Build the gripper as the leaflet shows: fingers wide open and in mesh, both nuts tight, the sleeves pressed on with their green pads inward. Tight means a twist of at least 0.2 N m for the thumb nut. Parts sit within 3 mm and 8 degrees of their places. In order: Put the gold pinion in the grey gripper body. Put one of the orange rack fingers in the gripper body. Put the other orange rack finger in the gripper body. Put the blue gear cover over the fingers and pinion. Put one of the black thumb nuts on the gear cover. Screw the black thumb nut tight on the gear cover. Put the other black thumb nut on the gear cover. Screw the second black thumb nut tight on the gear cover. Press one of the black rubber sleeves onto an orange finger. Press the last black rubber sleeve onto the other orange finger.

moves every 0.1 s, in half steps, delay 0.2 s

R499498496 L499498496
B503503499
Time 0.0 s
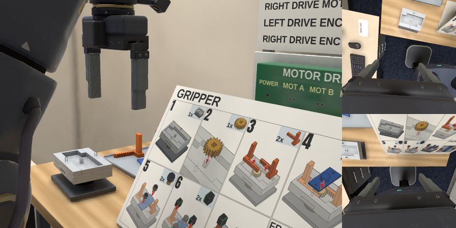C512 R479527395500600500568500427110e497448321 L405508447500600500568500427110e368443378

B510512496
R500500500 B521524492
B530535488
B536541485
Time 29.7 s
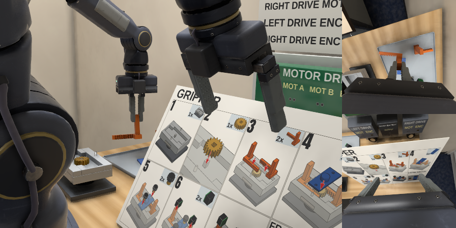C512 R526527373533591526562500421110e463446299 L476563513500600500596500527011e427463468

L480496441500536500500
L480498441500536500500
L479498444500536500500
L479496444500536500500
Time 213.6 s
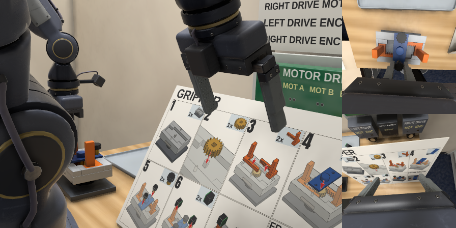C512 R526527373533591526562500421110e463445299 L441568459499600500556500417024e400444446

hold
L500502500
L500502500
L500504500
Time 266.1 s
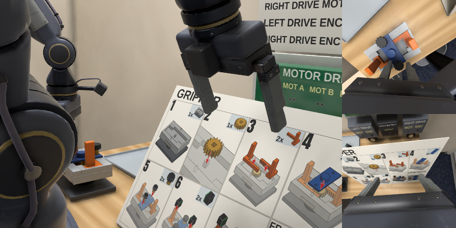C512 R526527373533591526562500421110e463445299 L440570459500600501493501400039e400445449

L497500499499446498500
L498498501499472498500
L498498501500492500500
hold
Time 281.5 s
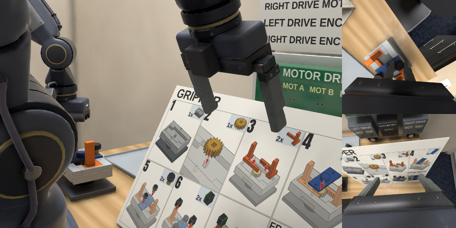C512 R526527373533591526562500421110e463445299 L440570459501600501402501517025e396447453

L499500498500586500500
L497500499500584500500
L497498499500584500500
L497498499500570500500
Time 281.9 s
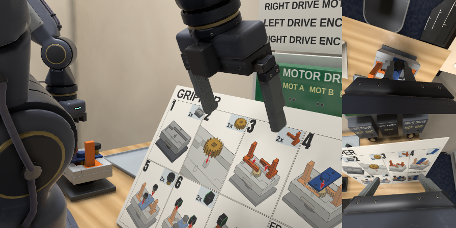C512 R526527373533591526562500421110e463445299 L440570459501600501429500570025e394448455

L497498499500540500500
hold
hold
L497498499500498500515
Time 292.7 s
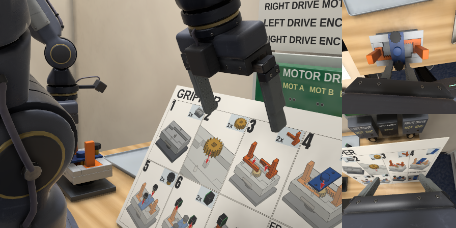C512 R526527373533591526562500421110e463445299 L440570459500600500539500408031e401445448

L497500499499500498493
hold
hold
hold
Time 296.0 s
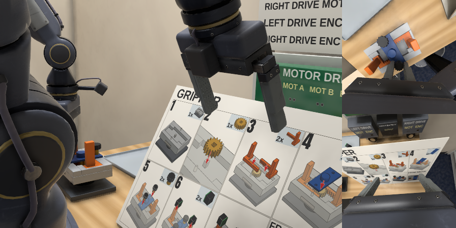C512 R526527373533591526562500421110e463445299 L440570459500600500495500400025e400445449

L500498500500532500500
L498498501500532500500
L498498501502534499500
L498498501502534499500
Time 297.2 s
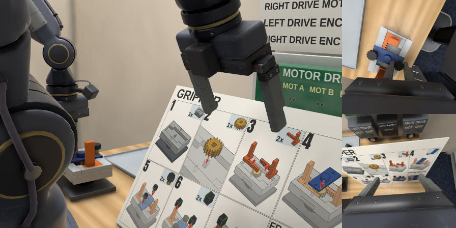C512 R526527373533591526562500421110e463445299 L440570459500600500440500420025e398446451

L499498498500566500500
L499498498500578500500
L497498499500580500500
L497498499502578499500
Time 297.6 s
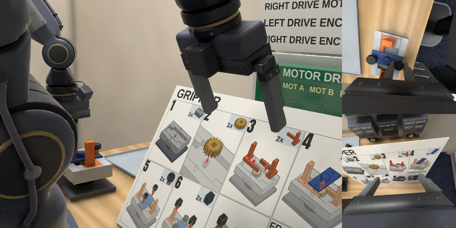C512 R526527373533591526562500421110e463445299 L440570459500600500423501437025e398446451

L497498499502580499500
L497498499502580499500
L497498499500578500500
L499498498500578500500
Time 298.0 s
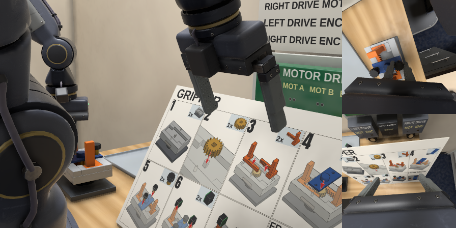C512 R526527373533591526562500421110e463445299 L440570459501600501401501488025e396447453

L497498499500580500500
L497498499502580499500
L497498499502578499500
L500500500502578499500
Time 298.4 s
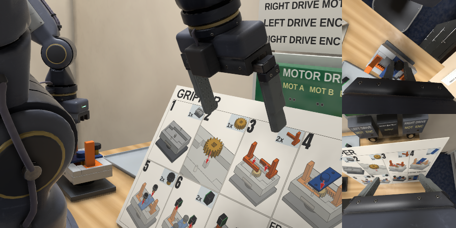C512 R526527373533591526562500421110e463445299 L440570459501600500410501543025e395448454

L500500500500578500500
L500500500500568500500
L499498498500540500500
hold
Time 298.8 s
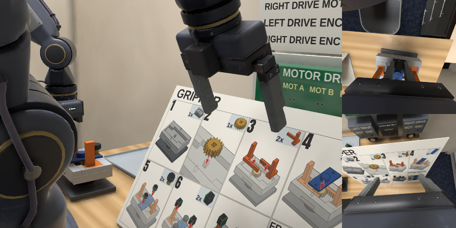C512 R525527373533591526562500421110e463445299 L440570459501600500445501583025e393448455

hold
L499498498500500500514
hold
hold
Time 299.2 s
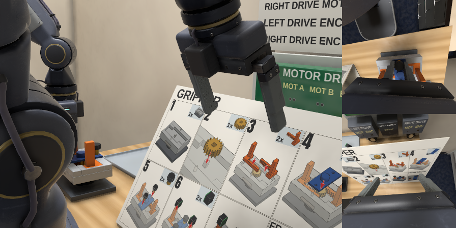C512 R525527373533591526562500421110e463445299 L440570459501600500460500592025e393449456

hold
hold
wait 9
L498500501500490500500
L498500501500466500500
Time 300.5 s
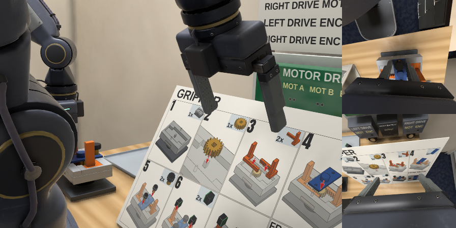C512 R526527373533591526562500421110e463445299 L440570459501600500460501592039e393449456

L500500500500446500500
L499498498500436500500
L499498498500436500500
L499498498500434500500
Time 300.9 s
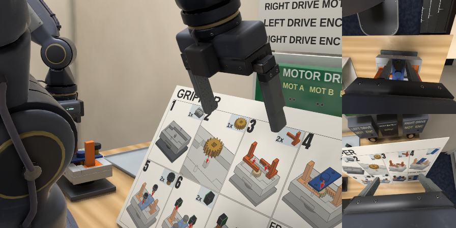C512 R526527373533591526562500421110e463445299 L440570459501600500442501581039e394448455

L500500500500434500500
L500500500499434498500
L500500500499434498500
L497498499500434500500
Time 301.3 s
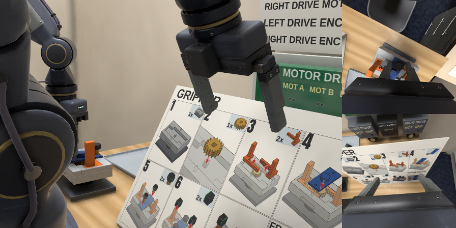C512 R526527373533591526562500421110e463445299 L440570459501600500412501547039e395448454

L497498499500436500500
L499500498500434500500
L499500498500434500500
L499500498500436500500
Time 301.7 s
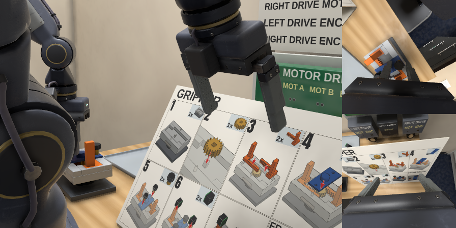C512 R526527373533591526562500421110e463445299 L440570459501600501400501502039e396447453

L498498501500434500500
L498498501498436501500
L497498499498436501500
L499500498500436500500
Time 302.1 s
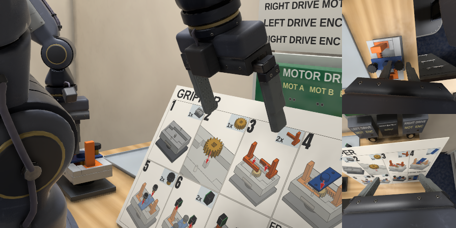C512 R526527373533591526562500421110e463445299 L440570459501600501410501457039e397446452

L499500498500434500500
L499500498500434500500
L499498498500434500500
L499498498500436500500
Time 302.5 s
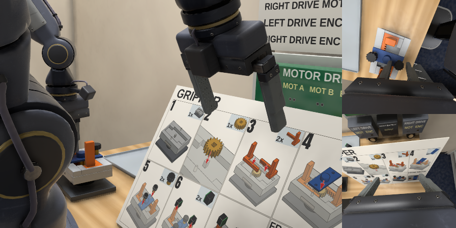C512 R526527373533591526562500421110e463445299 L440570459500600501438501421039e398446451

L498498501499434498500
L498500501499434498500
L498500501500434500500
L499500498500434500500
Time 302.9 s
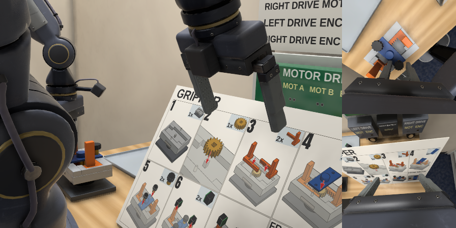C512 R526527373533591526562500421110e463445299 L440570459501600501480501402039e399445450

L499498498500436500500
L499498498500444500500
L500500500500468500500
L499500498
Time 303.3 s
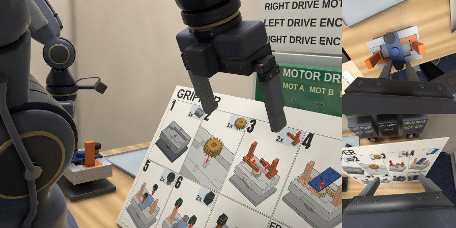C512 R526527373533591526562500421110e463445299 L440570459500600501527501404039e400445448

hold
hold
hold
hold
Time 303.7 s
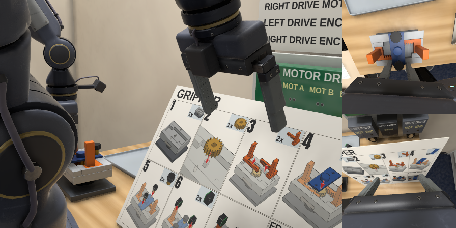C512 R526527373533591526562500421110e463445299 L440570459500600501540501408039e401445448

hold
L500500500500500500493
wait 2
L497498499500500500504
L497498499500500500504
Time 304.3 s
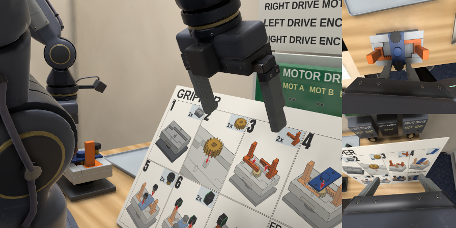C512 R526527373533591526562500421110e463445299 L440571459500600501540500408039e401445448

L497498499500500500504
hold
L500500500500500500504
hold
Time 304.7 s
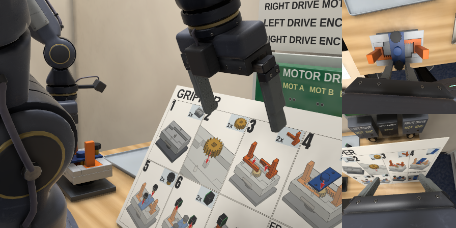C512 R526527373533591526562500421110e463445299 L440570459500600501540500408033e401445448

L500500500500500500493
hold
hold
L497498499500500500504
L497498499500500500504
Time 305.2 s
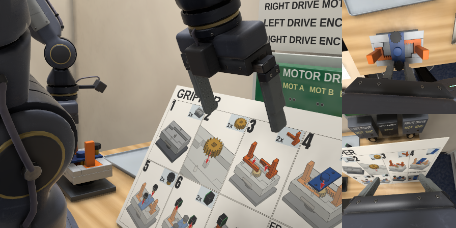C512 R526527373533591526562500421110e463445299 L440571459500600500540500408027e401445448

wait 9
L499498498
hold
hold
hold
hold
hold
hold
hold
hold
L499498498500512500500
L499498498500544500500
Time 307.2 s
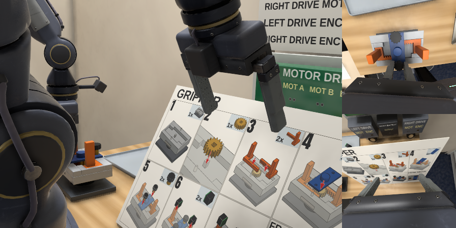C512 R526527373533591526562500421110e463445299 L440571459500600500540500408025e401445448

L499498498500572500500
L499498498500576500500
L500498500502558499500
L500498500502538499500
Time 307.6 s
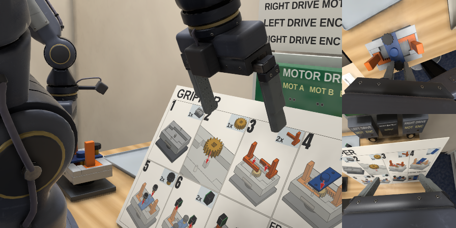C512 R526527373533591526562500421110e463445299 L440571459500600500508500400025e401445449

L500498500500530500500
L497498499500530500500
L497498499500530500500
L497498499500530500500
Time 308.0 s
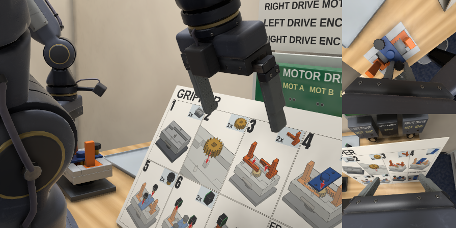C512 R526527373533591526562500421110e463445299 L440570459500600500481500402025e400445450

L498498501500530500500
L500498500502530499500
L499500498500492500500
hold
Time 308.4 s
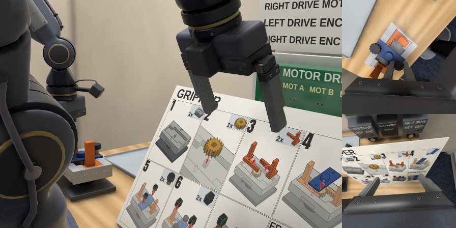C512 R526527373533591526562500421110e463445299 L440570459500600500461500408025e399446450

hold
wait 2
L499500498500500500514
hold
hold
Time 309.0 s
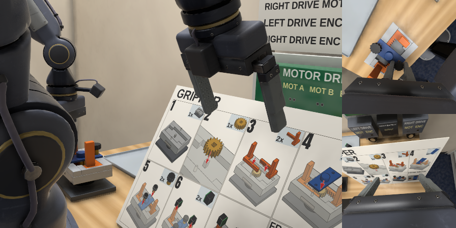C512 R526527373533591526562500421110e463445299 L440570459500600500466500406025e399446450

hold
hold
L498498501
hold
hold
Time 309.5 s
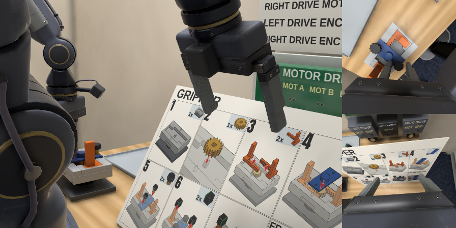C512 R526527373533591526562500421110e463445299 L440571459500600500466500406039e399446450

hold
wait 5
L499500498500490500500
L499500498500466500500
L499498498500446500500
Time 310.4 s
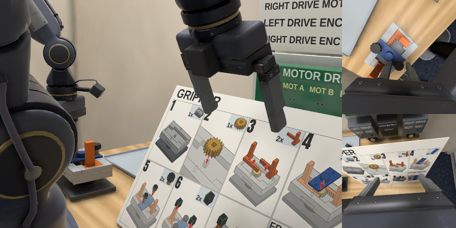C512 R526527373533591526562500421110e463445299 L440570459500600500467500406039e399446450

L497498499500436500500
L498498501500436500500
L497500499499434498500
L498500501499444498500
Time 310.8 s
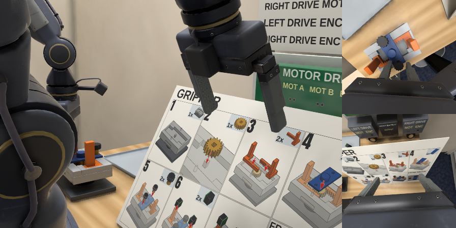C512 R526527373533591526562500421110e463445299 L440570459500600500504500400039e400445449

L497500499500468500500
hold
L499498498
L500498500500500500500
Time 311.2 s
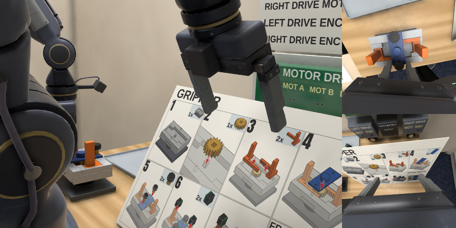C512 R526527373533591526562500421110e463445299 L440571459501600500535500406039e401445448

hold
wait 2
L499500498500500500461
hold
hold
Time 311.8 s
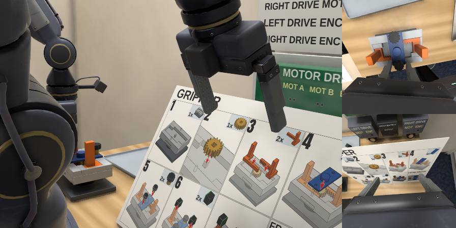C512 R526527373533591526562500421110e463445299 L440570459500600500535500406039e401445448

hold
hold
hold
hold
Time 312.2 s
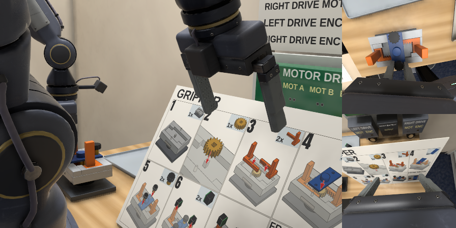C512 R526527373533591526562500421110e463445299 L440571459500600500535500406024e401445448

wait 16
L497498499500504500500
L497498499500512500500
L497498499500520500500
L500498500500522500500
L500498500500518500500
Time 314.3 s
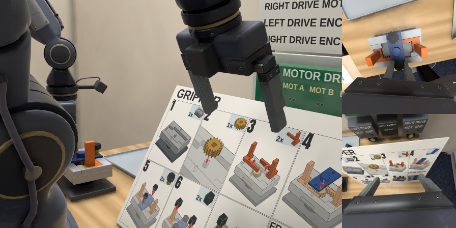C512 R526527373533591526562500421110e463445299 L440571459500600500531500405025e401445449

L500498500500512500500
L500498500502510499500
L500498500502508499500
L500498500500510500500
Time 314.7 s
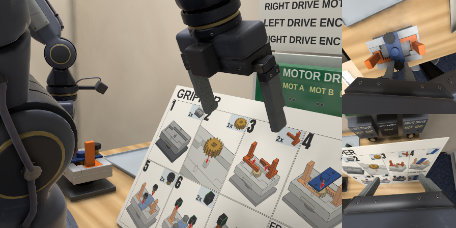C512 R526527373533591526562500421110e463445299 L440571459500600500521500402024e401445449

L499498498500510500500
L499498498500510500500
L499498498499508498500
L499500498500498500500
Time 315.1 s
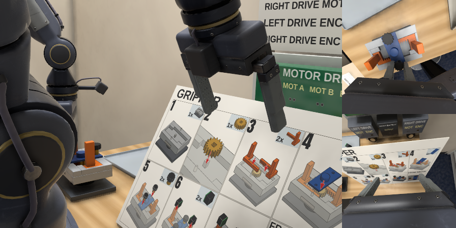C512 R526527373533591526562500421110e463445299 L440571459500600500515500401024e401445449

hold
hold
hold
hold
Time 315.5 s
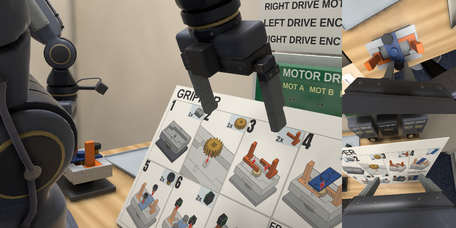C512 R525527373533591526562500421110e463445299 L440571459500600500515500401024e401445449

L499498498500498500514
hold
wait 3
L498500501
hold
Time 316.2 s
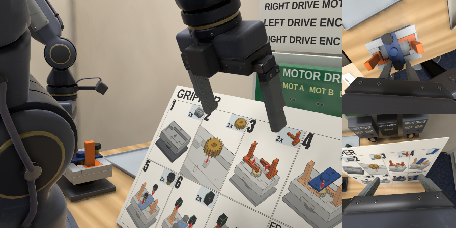C512 R526527373533591526562500421110e463445299 L440570459500600500516500401038e401445449

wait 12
L499498498500500500492
hold
hold
hold
hold
hold
